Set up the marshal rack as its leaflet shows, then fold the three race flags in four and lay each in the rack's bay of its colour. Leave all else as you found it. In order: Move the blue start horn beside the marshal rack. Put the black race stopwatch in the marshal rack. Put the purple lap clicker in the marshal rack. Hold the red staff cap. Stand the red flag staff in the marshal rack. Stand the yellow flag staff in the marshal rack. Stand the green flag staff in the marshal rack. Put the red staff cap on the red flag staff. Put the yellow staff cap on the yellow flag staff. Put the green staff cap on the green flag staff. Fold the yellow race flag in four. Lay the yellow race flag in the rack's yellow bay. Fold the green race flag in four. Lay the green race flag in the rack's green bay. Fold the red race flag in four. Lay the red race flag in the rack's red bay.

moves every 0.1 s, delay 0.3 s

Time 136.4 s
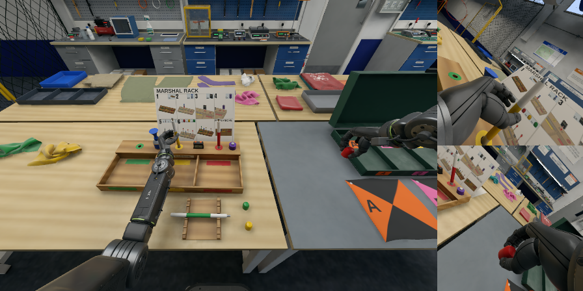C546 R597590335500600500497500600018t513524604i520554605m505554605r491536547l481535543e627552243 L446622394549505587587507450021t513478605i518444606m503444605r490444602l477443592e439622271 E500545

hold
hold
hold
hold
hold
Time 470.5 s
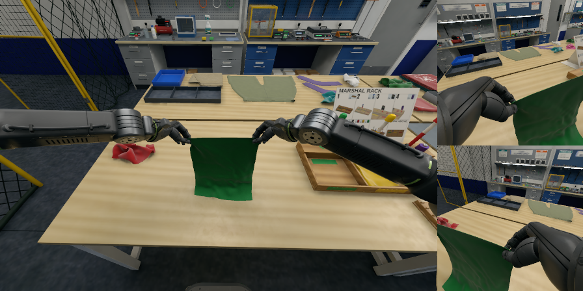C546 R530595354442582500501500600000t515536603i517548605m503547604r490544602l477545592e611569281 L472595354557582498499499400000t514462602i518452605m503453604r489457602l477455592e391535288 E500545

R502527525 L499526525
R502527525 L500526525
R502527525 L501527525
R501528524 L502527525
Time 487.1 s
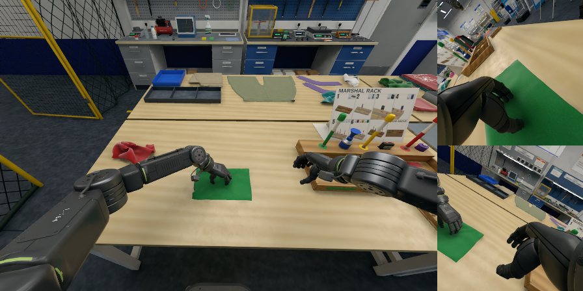C546 R562604326474596509501491600044t512511605i518568605m503568605r489568602l476569592e627556246 L500655349500600501400500501039t512486604i518434605m503433605r489436602l476435592e427590302 E500545

Li500505500m500504500r500505500l500505500
Lt500503502i500502501r500505500l500505500
L498502499t500504502i500501501l500504500
Lt500504502m500501501r500503500l500503500
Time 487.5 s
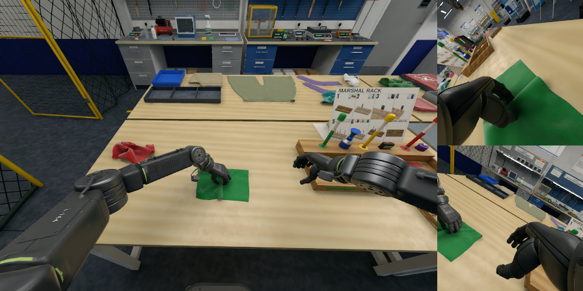C546 R562604326474596509501491600044t512511605i518568605m503568605r489568602l476569592e627556246 L500655348500600501400500501015t513470601i518443604m503440604r489441602l477439592e426590301 E500545

hold
L498502499t500504501i500499500r500499500l500499500
Lt500503501m500499500
Lt499505501m500502500r500497500l500497500
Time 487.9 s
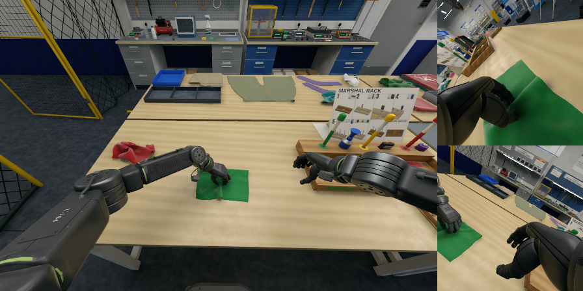C545 R562604326474596509501491600044t512511605i518568605m503568605r489568602l476569592e627556246 L500655349501600501400501501018t513474604i517444605m503442605r489445602l477444592e426590302 E500545

Lt499502501i500502501m500504501r500501500l500500499
Lt500497500i500501500m500501500r500502500l500503500
Lt501489497i500505499m500502499r500504500
L498502499t501484495i500508498m500504499r500504500l500504500
Lt501486495i500508498m500504499
hold
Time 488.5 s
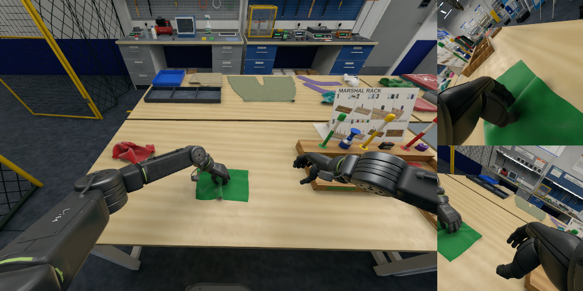C546 R562604326474596509501491600044t512511605i518568605m503568605r489568602l476569592e627556246 L500655349500600501400500501014t513471604i517445605m503444605r489446602l477445592e426590302 E500545

Lt501494498i500505499m500502500r500501500l500502500
L499502499r500501500
Lt501494498i500506498m500503499
Lr500502500l500501500
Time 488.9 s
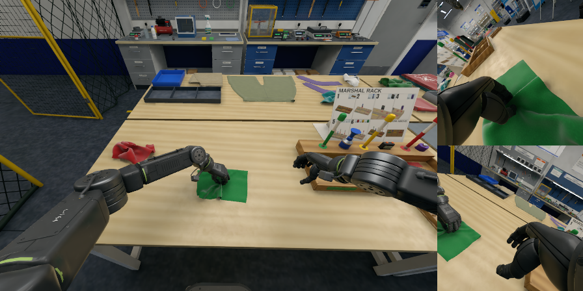C546 R562604326474596509501491600044t512511605i518568605m503568605r489568602l476569592e627556246 L500655349500600501400500501001t514462601i518449604m503447604r489450602l477448592e426590301 E500545

Lt501493497m500503499l500501500
hold
hold
hold
hold
Li499506498
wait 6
L498500499
L498499499
L499497499l500501500
L500494499
L500492499
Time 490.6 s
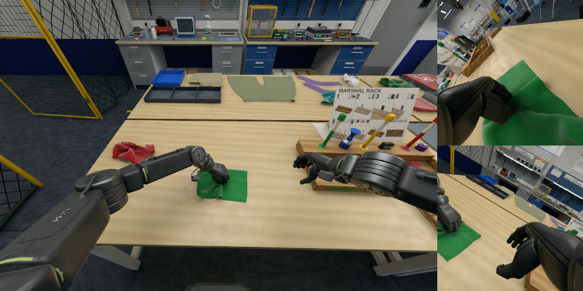C546 R562604326474596509501491600044t512511605i518568605m503568605r489568602l476569592e627556246 L500655349500600501400500501000t513462601i517449604m503448604r489451602l477449592e426590301 E500545

L500490499
L500490499499499500500
L500489499
L500489499
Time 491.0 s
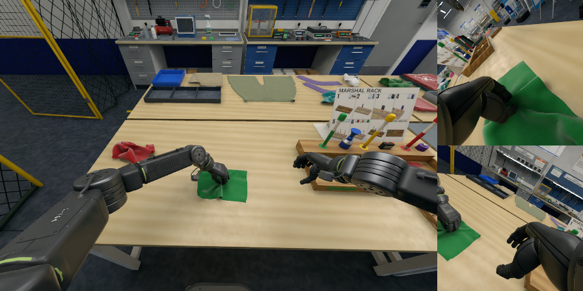C546 R562604326474596509501491600044t512511605i518568605m503568605r489568602l476569592e627556245 L500654348500600501400500501000t513461601i517450604m503449604r489451602l476450592e426589301 E500545

L500489499500500500500
L500488499i500507498
L499486499
L500484500r500501500
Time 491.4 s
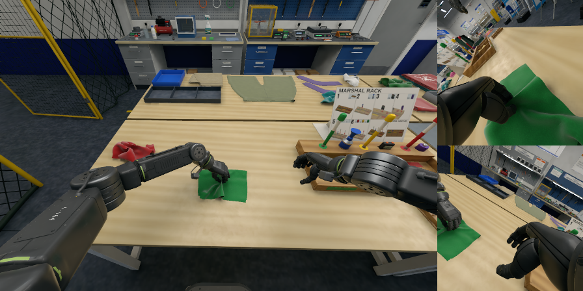C546 R562604326474596509501491600044t512511605i518568605m503568605r489568602l476569592e627556245 L500651348500600500400500501000t513461601i517450604m503449604r489451602l476450592e425587302 E500545

L500483500t501493497m500503499
L500481500
L500479499
L500478499
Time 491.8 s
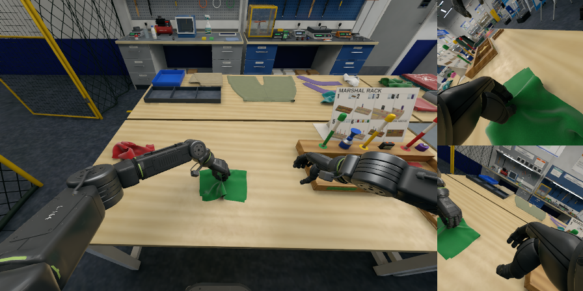C546 R562604326474596509501491600044t512511605i518568605m503568605r489568602l476569592e627556245 L500646348500600500400500501000t514462601i518450604m503449604r489452602l476450592e424586303 E500545

L500477499
L500477500
L500476499e497486505
L500475499
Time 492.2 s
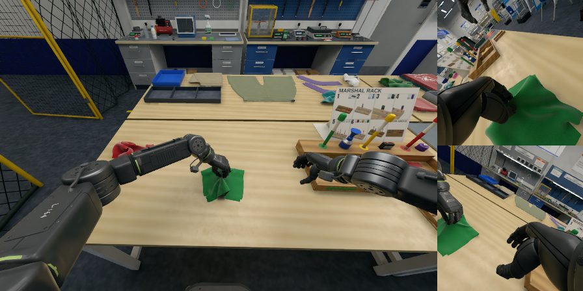C546 R562604326474596509501491600044t512511605i518568605m503568605r489568602l476569592e627556245 L501640349500600500400500501000t514462601i518450604m503449604r489452602l476450592e422583303 E500545

L500473498
L500472498
L500471499
L501470500
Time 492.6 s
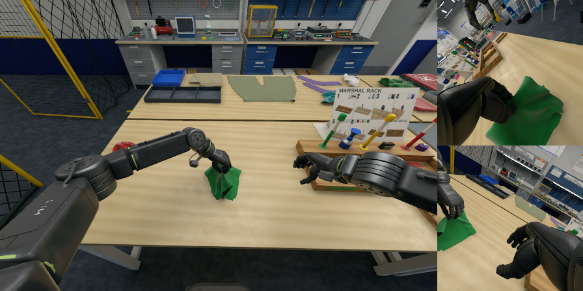C546 R562604326474596509501491600044t512511605i518568605m503568605r489568602l476569592e627556245 L501633349500600500400500501000t514462601i518450604m503449604r489452602l476450592e421578305 E500545

L501469500
L501468500
L500467499
L500471499
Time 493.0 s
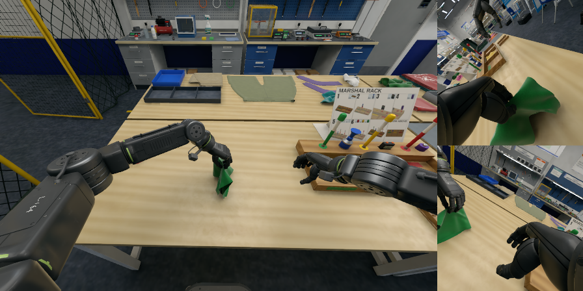C546 R562604326474596509501491600044t512511605i518568605m503568605r489568602l476569592e627556245 L501624349500600500400500501000t514462601i518450604m503449604r489452602l476450592e420574306 E500545

L499477499
L499486499
hold
L499497499
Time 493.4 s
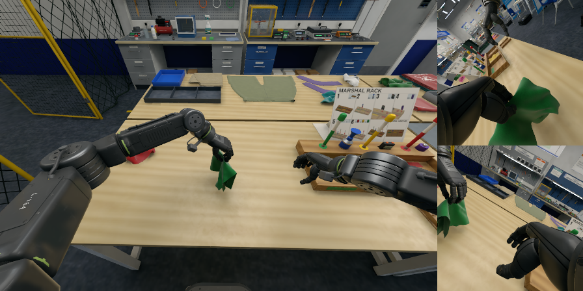C546 R562604326474596509501491600044t512511605i518568605m503568605r489568602l476569592e627556245 L502614349500600500400500501000t514462601i518450604m503449604r489452602l476450592e419570307 E500545

hold
hold
hold
hold
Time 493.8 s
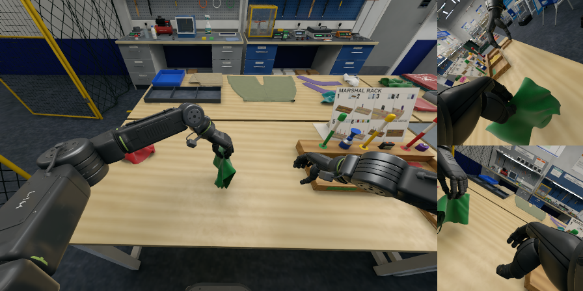C546 R562604326474596509501491600044t512511605i518568605m503568605r489568602l476569592e627556245 L502611349500600500400500501000t514462601i518450604m503449604r489452602l476450592e419570307 E500545

hold
hold
hold
hold
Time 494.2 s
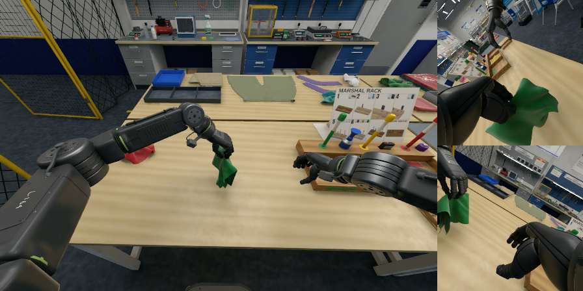C546 R562604326474596509501491600044t512511605i518568605m503568605r489568602l476569592e627556245 L502611349500600500400500501000t514462601i518450604m503449604r489452602l476450592e419570307 E500545

hold
hold
hold
hold
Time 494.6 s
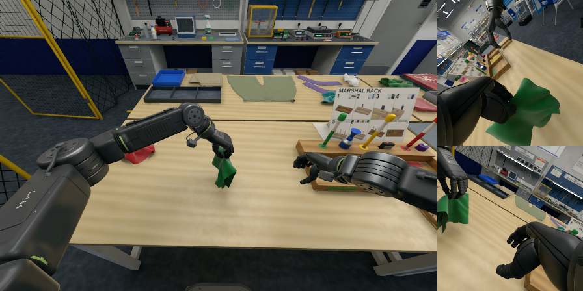C546 R562604326474596509501491600044t512511605i518568605m503568605r489568602l476569592e627556245 L502611349500600500400500501000t514462601i518450604m503449604r489452602l476450592e419570307 E500545

hold
hold
hold
hold
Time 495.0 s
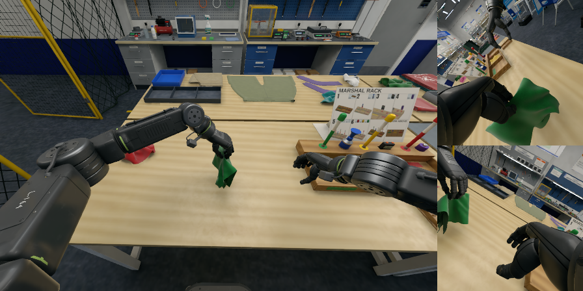C546 R562604326474596509501491600044t512511605i518568605m503568605r489568602l476569592e627556245 L502611349500600500400500501000t514462601i518450604m503449604r489452602l476450592e419570307 E500545

hold
hold
hold
hold
hold
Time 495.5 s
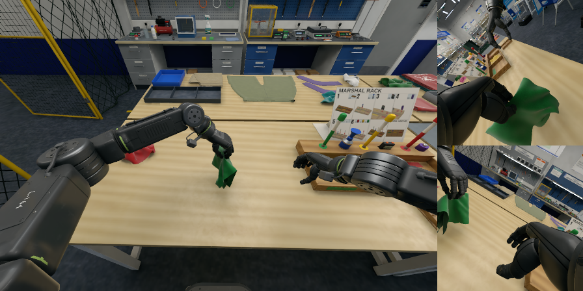C546 R562604326474596509501491600044t512511605i518568605m503568605r489568602l476569592e627556245 L502611349500600500400500501000t514462601i518450604m503449604r489452602l476450592e419570307 E500545

hold
hold
hold
L499496499500496500500
L499493499500492500500
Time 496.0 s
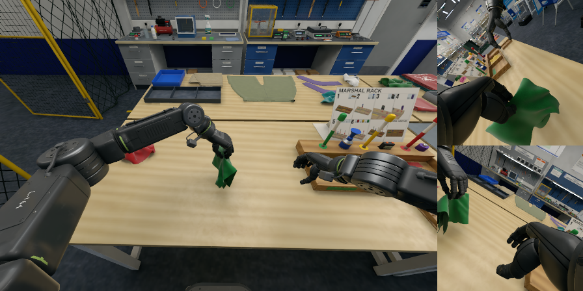C546 R562604326474596509501491600044t512511605i518568605m503568605r489568602l476569592e627556245 L502611349500600500400500501000t514462601i518450604m503449604r489452602l476450592e419570307 E500545

L499488500500487500500e494490500
L499485500500483500500e492486500
L499483501500480500500
L499483501500479500500t501492497
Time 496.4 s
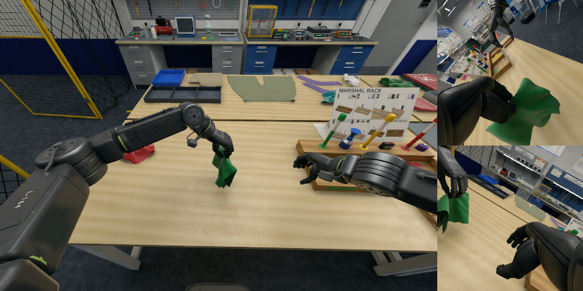C546 R562604326474596509501491600044t512511605i518568605m503568605r489568602l476569592e627556245 L502610349500600500400500494000t514462601i518450604m503449604r489452602l476450592e418568307 E500545

L499485501500479500500
L500487501501479500500
L499490501501479499500
L499492501502479499500l500501500
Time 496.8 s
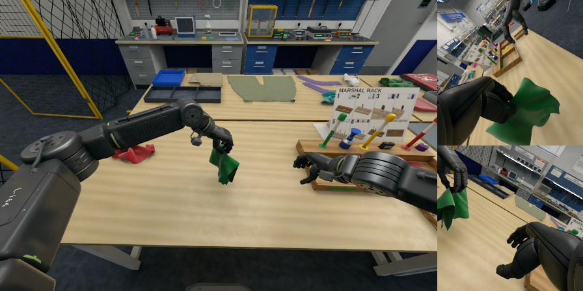C546 R562604326474596509501491600044t512511605i518568605m503568605r489568602l476569592e627556245 L502605350499600500404499472000t514461601i518450604m503449604r489452602l476450592e416564307 E500545

L499493500502479498500r500501500
L499493500502479498500
L499493500502479498500
L499494500502479498500
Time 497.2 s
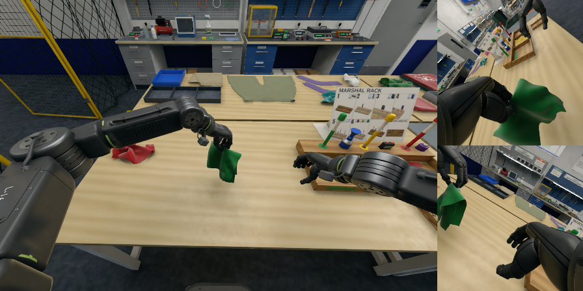C546 R562604326474596509501491600044t512511605i518568605m503568605r489568602l476569592e627556245 L502602351500600501413500451000t513461601i518450604m503451603r489452602l476451592e414561306 E500545

L500494500503479499500
L500495501503479499500e504497502
L500495501503479499500e506496503
L500495501503479498500e506496503
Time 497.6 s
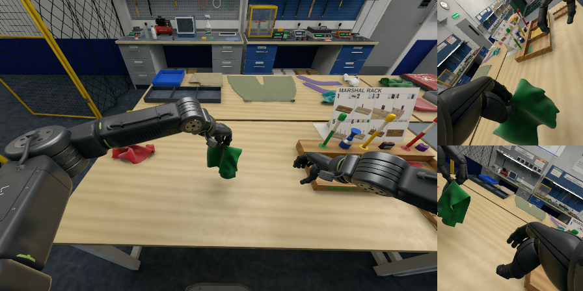C546 R562604326474596509501491600044t512511605i518568605m503568605r489568602l476569592e627556245 L502600351501600503427503432000t513461601i518450604m503451603r489453602l476451592e413560306 E500545

L499496501503479498500
L499496500503479498500
L498496501502478498500e509496504
L499497501502478498500e511489505
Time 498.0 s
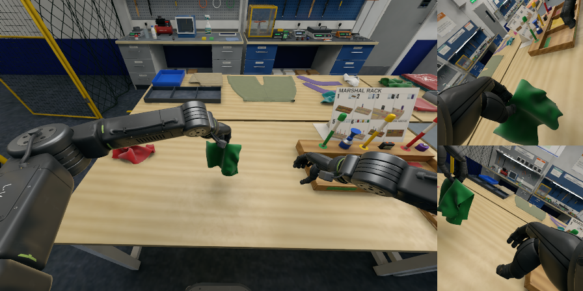C546 R562604326474596509501491600044t512511605i518568605m503568605r489568602l476569592e627556245 L502599352502600507445507417000t513461601i518450604m503451603r489453602l476451592e415559307 E500545

L499497501502479499500e513483506
L500498501503479499500e515478507
L499498501503479499500e516478506
L499498501503479499500e519479506
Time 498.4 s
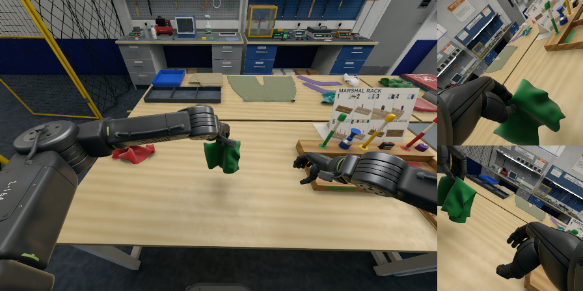C546 R562605326474596509501491600044t512511605i518568605m503568605r489568602l476569592e627556245 L502599353502600510469510406000t513461601i518450604m503451603r489453602l476451592e418557308 E500545

L499498501502482499500e517482505
L499498500502486499500
hold
L498499499
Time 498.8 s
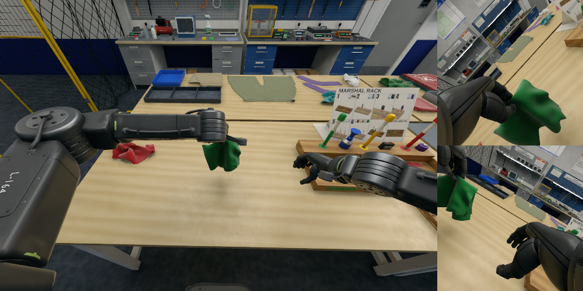C546 R562604326474596509501491600044t512511605i518568605m503568605r489568602l476569592e627556245 L502598354501599513488513402000t513461601i518450604m503451603r489453602l476451592e423550310 E500545

Le501498500
hold
hold
hold
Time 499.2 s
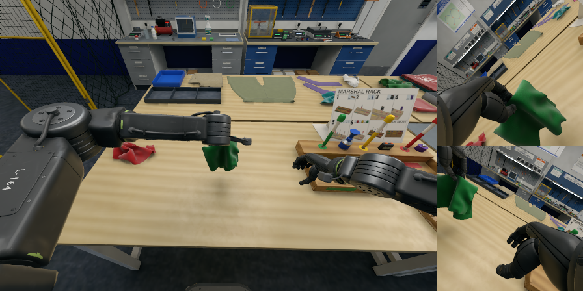C546 R562605326474596509501491600044t512511605i518568605m503568605r489568602l476569592e627556245 L502599354500599514495514401000t513461601i518450604m503451603r489453602l476451592e425550311 E500545

hold
hold
hold
B500497500
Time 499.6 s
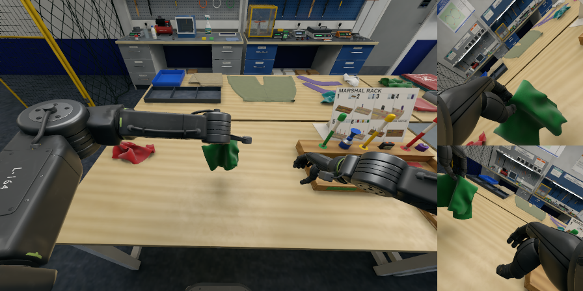C546 R562604326474596509501491600044t512511605i518568605m503568605r489568602l476569592e627556245 L502598354500599514495514401000t513461601i518450604m503451603r489453602l476451592e425548310 E500545

B500491500
B500484500
B500477500
B500470499
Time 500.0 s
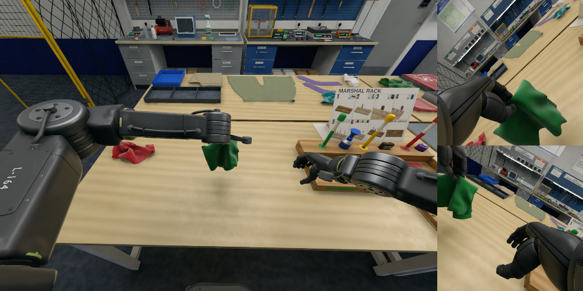C546 R563604326475596509501491600044t512511605i518568605m503568605r489568602l476569592e628556245 L502598354501599514495514401000t513461601i518450604m503451603r489453602l476451592e426548310 E500545

B500463499
B501457499
B501452500
B500447500
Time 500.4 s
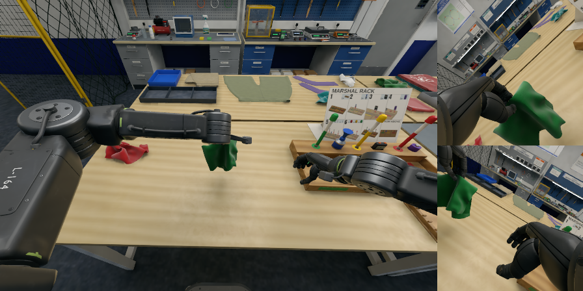C546 R563604326475596509501491600044t512511605i518568605m503568605r489568602l476569592e627556245 L502598354501599514495514401000t513461601i518450604m503451603r489453602l476451592e426549310 E500545

B500442499
B500438499
B501436499
B500434499
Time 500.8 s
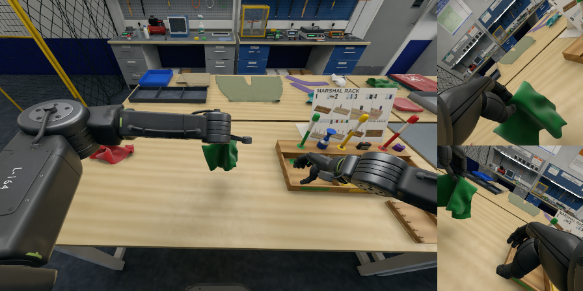C546 R563604326475596509501491600044t512511605i518568605m503568605r489568602l476569592e627556245 L502598354501599513495514401000t513461601i518450604m503451603r489453602l476451592e426548310 E500545

B500432499
B500431499
B501432499
B501433499
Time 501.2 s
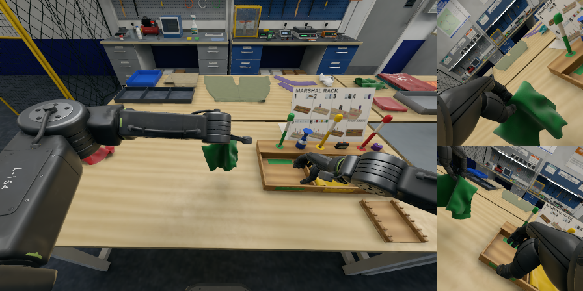C546 R562604326474596509501491600044t512511605i518568605m503568605r489568602l476569592e627556245 L502598354500599513495513401000t513461601i518450604m503451603r489453602l476451592e425548310 E500545

B501435500
B500437500
B500440499
B500444499
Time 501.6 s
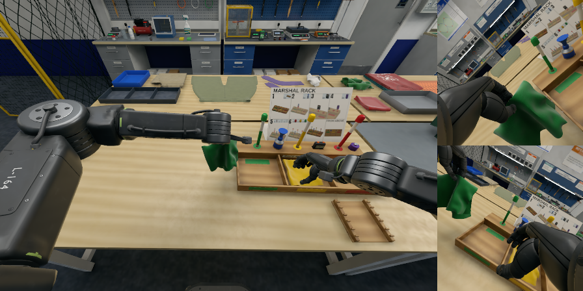C546 R562604326474596509501491600044t512511605i518568605m503568605r489568602l476569592e626556245 L502598354500599514495514401000t513461601i518450604m503451603r489453602l476451592e425549310 E500545

B501449499
B501454500
B500460500
B500466500
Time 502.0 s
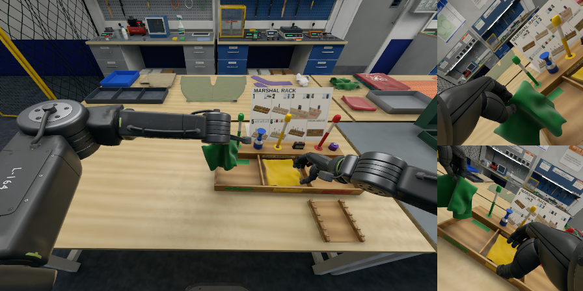C546 R562604326474596509501491600044t512511605i518568605m503568605r489568602l476569592e624556246 L502598354500599514495514401000t513461601i518450604m503451603r489453602l476451592e422549311 E500545

B500473499
B500480499
B500487500
hold
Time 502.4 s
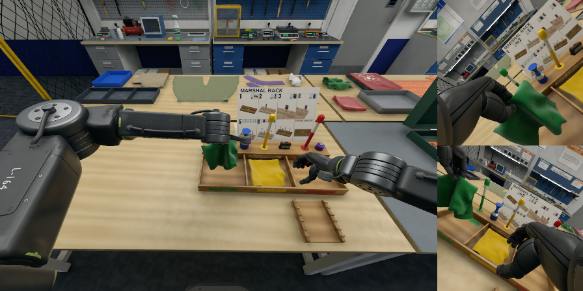C546 R562604326474596509501491600044t512511605i518568605m503568605r489568602l476569592e626556246 L501598354500599514495514401000t513461601i518450604m503451603r489453602l476451592e424549310 E500545

hold
hold
hold
hold
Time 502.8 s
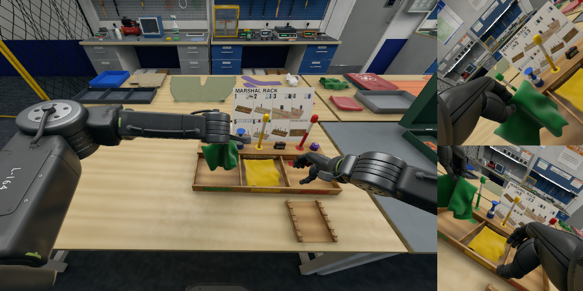C546 R562604326474596509501491600044t512511605i518568605m503568605r489568602l476569592e626556246 L501598354500599514495514401000t513461601i518450604m503451603r489453602l476451592e424548310 E500545

hold
hold
hold
hold
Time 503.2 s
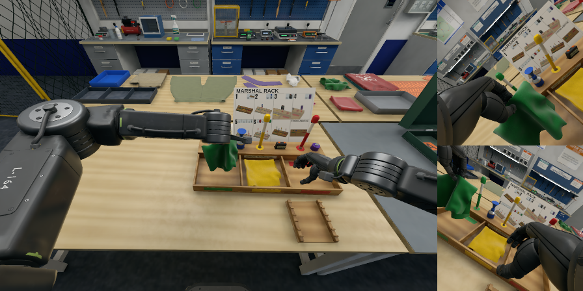C546 R562604326474596509501491600044t512511605i518568605m503568605r489568602l476569592e627556245 L502598354500599514495514401000t513461601i518450604m503451603r489453602l476451592e425549311 E500545

hold
hold
hold
hold
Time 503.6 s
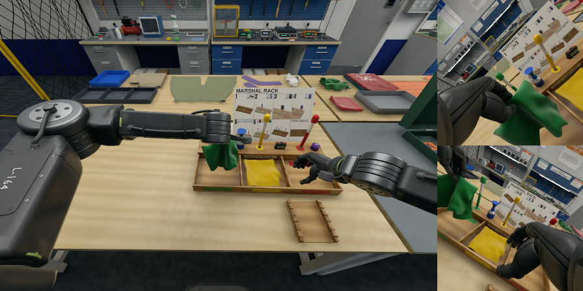C546 R562604326474596509501491600044t512511605i518568605m503568605r489568602l476569592e627556245 L502598354500599514495514401000t513461601i518450604m503451603r489453602l476451592e425549310 E500545

hold
hold
hold
hold
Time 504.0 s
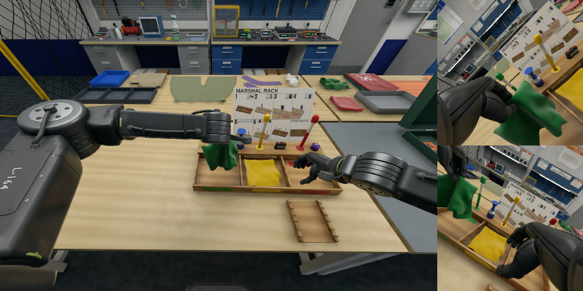C546 R562604326474596509501491600044t512511605i518568605m503568605r489568602l476569592e627556245 L502598354500599514495514401000t513461601i518450604m503451603r489453602l476451592e425549310 E500545

hold
hold
hold
hold
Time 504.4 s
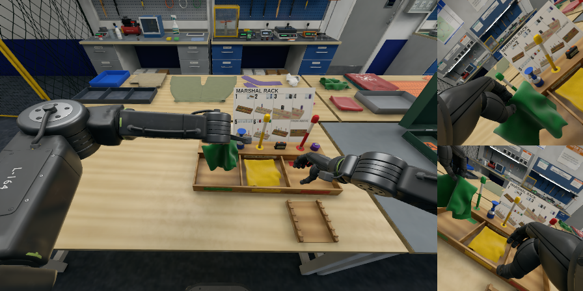C546 R562604326474596509501491600044t512511605i518568605m503568605r489568602l476569592e627556245 L502598354500599514495514401000t513461601i518450604m503451603r489453602l476451592e425549310 E500545

hold
hold
hold
hold
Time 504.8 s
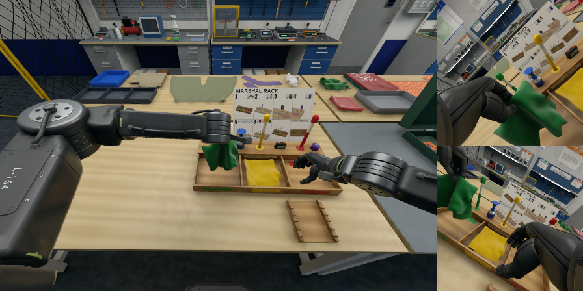C546 R562604326474596509501491600044t512511605i518568605m503568605r489568602l476569592e627556245 L502598354500599514495514401000t513461601i518450604m503451603r489453602l476451592e425549310 E500545

hold
hold
hold
hold
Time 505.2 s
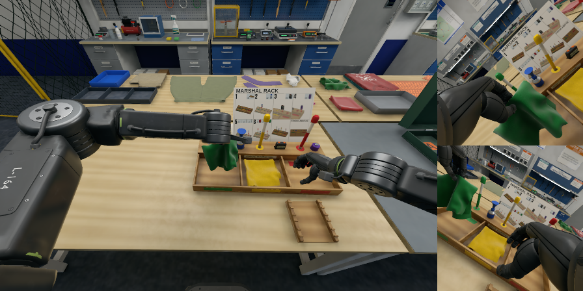C546 R562604326474596509501491600044t512511605i518568605m503568605r489568602l476569592e627556245 L502598354500599514495514401000t513461601i518450604m503451603r489453602l476451592e425549310 E500545

L497499505e502493500
L494500512501500500500e500487499
L490502520502499500500e501485499
L488505526503499499500e501487499
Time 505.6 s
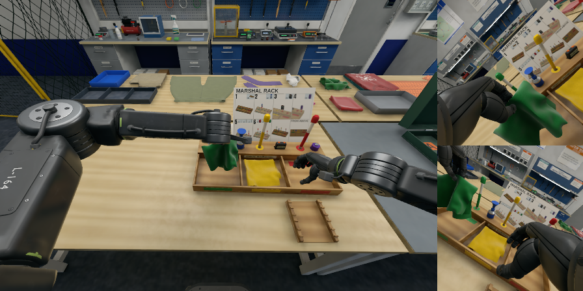C546 R562604326474596509501491600044t512511605i518568605m503568605r489568602l476569592e627556245 L502598354500599514495514401000t513461601i518450604m503451603r489453602l476451592e425548310 E500545

L489508528503499499500e502495500
L493510527503499499500e504501501
L496515524503499500500
L499520521503500500500
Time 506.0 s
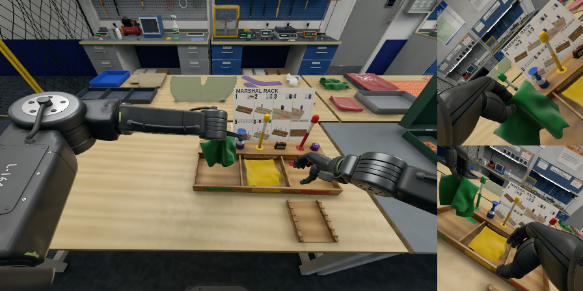C546 R562605326474596509501491600044t512511605i518568605m503568605r489568602l476569592e627556245 L499600363501599516496516401000t513461601i518450604m503451603r489453602l476451592e425544310 E500545

L499526519503500500500
L499528519503500500500
L499528521
L499527523
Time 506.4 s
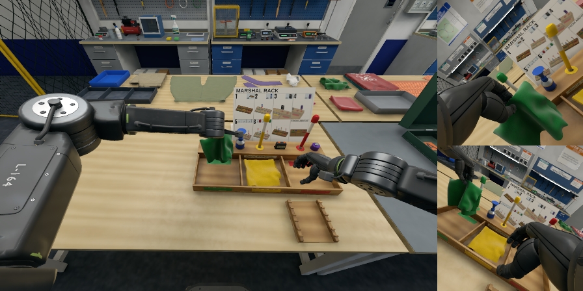C546 R562604326474596509501491600044t512511605i518568605m503568605r489568602l476569592e627556245 L499605370501598518496518402000t513461601i518450604m503451603r489453602l476451592e428547311 E500545

L499527519
L499527511
L499528500499500500500
L498529489497500500500
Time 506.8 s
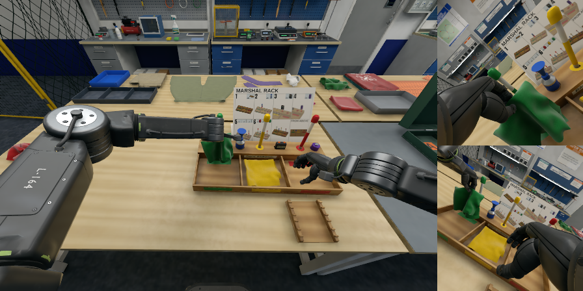C546 R562604326474596509501491600044t512511605i518568605m503568605r489568602l476569592e627556245 L499614377500598519496519402000t513461601i518450604m503451603r489453602l476451592e431554312 E500545

L498527482496500500500
L497524477495500500500
L497521474495500499500
L498519472494500500500
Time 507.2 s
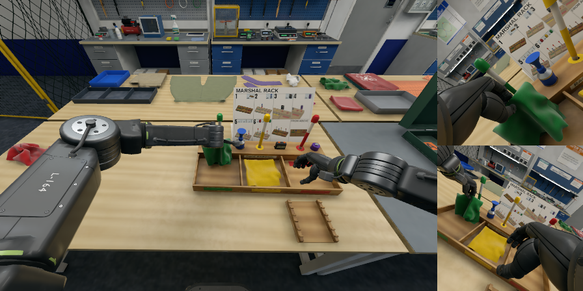C546 R562604326474596509501491600044t512511605i518568605m503568605r489568602l476569592e627556245 L498623376500598517496517402000t513461601i518450604m503451603r489453602l476451592e432559312 E500545

L498520472495500500500
L499522473495500500500e497508498
L499523474495500500500
L499523475495500500500
